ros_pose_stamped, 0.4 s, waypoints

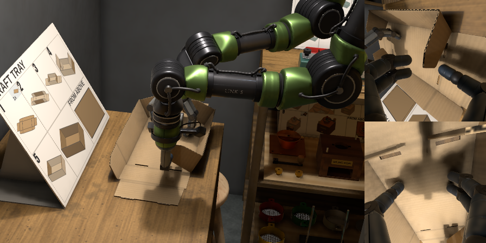R 534 7 840, 0 8 -100, -98 20 1, 73, tips 0 -45 145, 12 45 146, -12 44 146. L 513 185 887, -5 -65 -76, 5 76 -65, 40, tips 0 29 129, 12 -28 131, -12 -28 131. Camera 404 1418 1642, 6 -87 -48, -99 -10 6
right_pose: {position: {x: 0.5336, y: 0.0067, z: 0.8397}, orientation: {x: -0.631, y: 0.775, z: 0.030, w: 0.025}}
right_gripper: {position: 0.0726}
right_thumb: {thumb_x: 0.0000, thumb_y: -0.0453, thumb_z: 0.1453}
right_index: {index_x: 0.0115, index_y: 0.0445, index_z: 0.1464}
right_middle: {middle_x: -0.0115, middle_y: 0.0442, middle_z: 0.1462}
left_pose: {position: {x: 0.5133, y: 0.1853, z: 0.8866}, orientation: {x: -0.034, y: -0.938, z: 0.344, w: 0.014}}
left_gripper: {position: 0.0397}
left_thumb: {thumb_x: 0.0000, thumb_y: 0.0288, thumb_z: 0.1295}
left_index: {index_x: 0.0115, index_y: -0.0281, index_z: 0.1308}
left_middle: {middle_x: -0.0115, middle_y: -0.0279, middle_z: 0.1306}

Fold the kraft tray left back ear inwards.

right_pose: {position: {x: 0.5323, y: 0.0062, z: 0.8289}, orientation: {x: -0.630, y: 0.776, z: 0.028, w: 0.031}}
right_gripper: {position: 0.0748}
right_thumb: {thumb_x: 0.0000, thumb_y: -0.0487, thumb_z: 0.1457}
right_index: {index_x: 0.0115, index_y: 0.0413, index_z: 0.1481}
right_middle: {middle_x: -0.0115, middle_y: 0.0445, middle_z: 0.1462}
left_pose: {position: {x: 0.5897, y: 0.2001, z: 0.9115}, orientation: {x: 0.021, y: -0.930, z: 0.343, w: -0.133}}
left_gripper: {position: 0.0396}
left_thumb: {thumb_x: 0.0000, thumb_y: 0.0288, thumb_z: 0.1297}
left_index: {index_x: 0.0115, index_y: -0.0292, index_z: 0.1307}
left_middle: {middle_x: -0.0115, middle_y: -0.0281, middle_z: 0.1305}
